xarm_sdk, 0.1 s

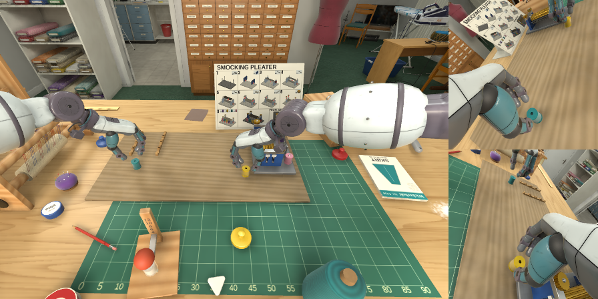R 704 -80 63, 0 -1 -100, 50 87 0, 34, tips 21 30 153, 34 85 155, 9 86 154. L 745 345 82, 0 0 -100, -64 77 0, 34, tips 22 -31 153, 34 -85 155, 9 -85 154. Base. Head 0 41. Camera 193 0 584, 75 0 -66, 0 -100 0
right.set_servo_cartesian([703.7, -80.5, 62.7, -179.7, 0.1, 150.1])
right.set_gripper_position(246)
right.move_thumb(21.2, 30.5, 153.5)
right.move_index(34.1, 85.0, 154.7)
right.move_middle(9.0, 85.6, 154.3)
left.set_servo_cartesian([745.2, 344.5, 82.4, 179.9, 0.1, -140.1])
left.set_gripper_position(242)
left.move_thumb(21.6, -30.7, 152.9)
left.move_index(34.0, -85.0, 154.6)
left.move_middle(8.7, -85.1, 154.2)
base.move(0.0, 0.0, 0.0)
head.move(0.0, 41.4)

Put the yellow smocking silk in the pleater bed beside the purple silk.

right.set_servo_cartesian([703.5, -80.7, 47.2, -179.7, 0.1, 150.1])
right.set_gripper_position(244)
right.move_thumb(21.4, 30.4, 153.5)
right.move_middle(9.0, 85.7, 154.3)
left.set_servo_cartesian([744.9, 344.5, 81.9, 179.9, 0.1, -140.1])
left.set_gripper_position(241)
left.move_thumb(21.7, -30.7, 152.9)
left.move_index(34.0, -85.1, 154.6)
left.move_middle(8.6, -85.2, 154.2)
head.move(0.0, 41.5)
